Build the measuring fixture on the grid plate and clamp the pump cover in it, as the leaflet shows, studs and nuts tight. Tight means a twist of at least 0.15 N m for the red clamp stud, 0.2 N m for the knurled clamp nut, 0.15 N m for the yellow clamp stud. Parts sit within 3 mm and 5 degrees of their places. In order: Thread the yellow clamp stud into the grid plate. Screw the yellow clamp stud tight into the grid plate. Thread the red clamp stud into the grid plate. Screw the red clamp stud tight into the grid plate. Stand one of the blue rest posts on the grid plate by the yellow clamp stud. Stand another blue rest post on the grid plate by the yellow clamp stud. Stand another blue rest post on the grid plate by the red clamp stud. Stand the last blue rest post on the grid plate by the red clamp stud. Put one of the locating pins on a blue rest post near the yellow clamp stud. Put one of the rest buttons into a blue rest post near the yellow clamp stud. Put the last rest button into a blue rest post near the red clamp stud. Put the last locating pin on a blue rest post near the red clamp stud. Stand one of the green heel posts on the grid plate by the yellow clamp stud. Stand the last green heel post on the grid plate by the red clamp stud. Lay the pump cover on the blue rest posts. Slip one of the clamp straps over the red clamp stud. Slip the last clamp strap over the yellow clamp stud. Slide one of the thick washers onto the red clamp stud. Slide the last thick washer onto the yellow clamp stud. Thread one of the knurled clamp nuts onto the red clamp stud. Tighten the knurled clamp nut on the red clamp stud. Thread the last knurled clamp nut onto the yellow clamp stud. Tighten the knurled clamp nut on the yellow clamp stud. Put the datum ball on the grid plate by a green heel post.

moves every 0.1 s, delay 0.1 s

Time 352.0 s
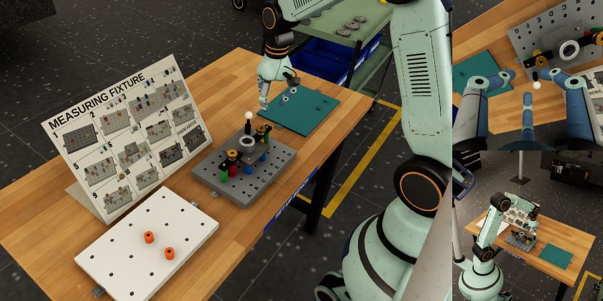C543 R530650462500600500400500503048t500468647i528516647m473516647e570542400

hold
hold
hold
hold
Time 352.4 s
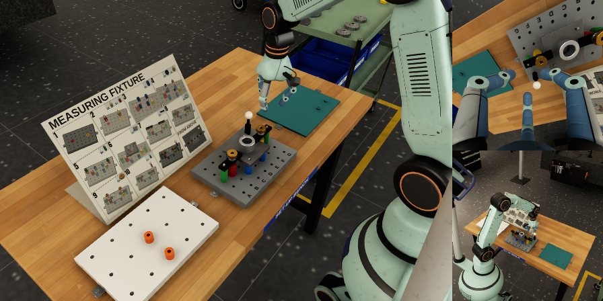C543 R530650462500600500400500503048t500468647i528516647m473516647e570542400

done
